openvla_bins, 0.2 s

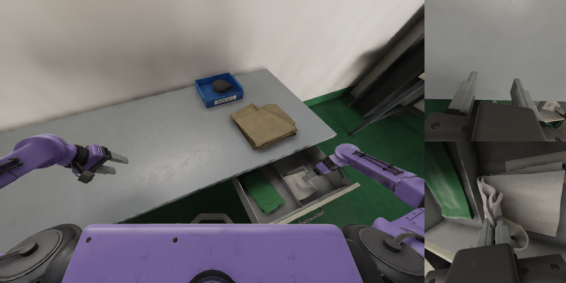R 491 195 739, -45 67 60, 80 1 59, 7. L -363 92 545, 32 33 89, 78 -63 -4, 55. Base. Head 0 57. Camera 1453, 0 -54 -84

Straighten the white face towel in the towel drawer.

132 130 136 127 128 129 20 128 128 128 128 128 128 148 128 128 128 128 128
